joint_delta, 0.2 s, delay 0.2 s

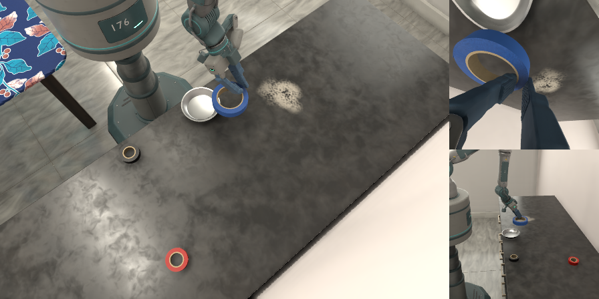R joints -20 58 128 0 -38 1, 500 175 98, 49 19 -85, -34 94 1, 15. Torso joints 330. Camera 873 -189 904, -28 22 -93, 63 78 -1

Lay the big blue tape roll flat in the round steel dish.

R538522607504370503485
